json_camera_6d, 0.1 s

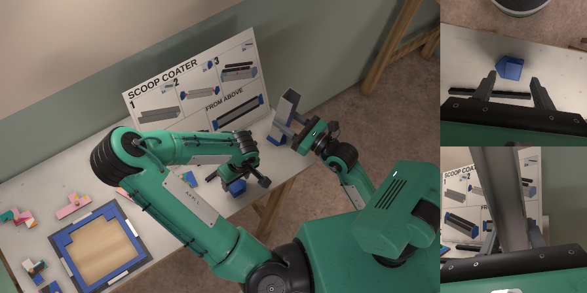R 179 -85 1601, -79 -57 24, 61 -68 39, 44. L 44 98 1571, -5 45 89, -82 50 -29, 61. Base. Camera 1498, 6 -45 -89
{"right": {"position": [0.179, -0.085, 1.601], "rotation": [0.063, -0.455, -0.888, 0.613, -0.685, 0.395], "gripper": 0.044}, "left": {"position": [0.044, 0.098, 1.571], "rotation": [0.575, 0.743, -0.344, -0.817, 0.497, -0.293], "gripper": 0.061}, "base": [0.000, 0.000, 0.000]}

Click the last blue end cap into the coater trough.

{"right": {"position": [0.179, -0.085, 1.601], "rotation": [0.064, -0.455, -0.888, 0.613, -0.684, 0.394], "gripper": 0.034}, "left": {"position": [0.038, 0.091, 1.555], "rotation": [0.647, 0.684, -0.337, -0.762, 0.566, -0.314], "gripper": 0.065}, "base": [0.000, 0.000, 0.000]}
